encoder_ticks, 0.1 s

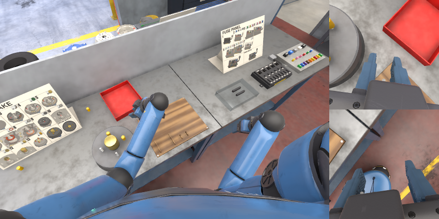R joints 43 -6 130 7 -109 -21, 345 -432 167, 26 -9 -96, -34 -94 0, 69. L joints -36 18 94 -43 -109 78, 529 71 182, 34 55 -76, 84 -54 0, 27. Torso joints 808. Base. Camera 99 -13 850, 53 -9 -84, -17 -99 0
2543,1980,3522,2126,812,1812,69,1643,2255,3113,1561,813,2931,27,808,0,0,2048

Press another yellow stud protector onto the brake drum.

2540,1979,3523,2125,812,1813,69,1722,2216,3146,1590,907,2831,33,808,0,0,2048
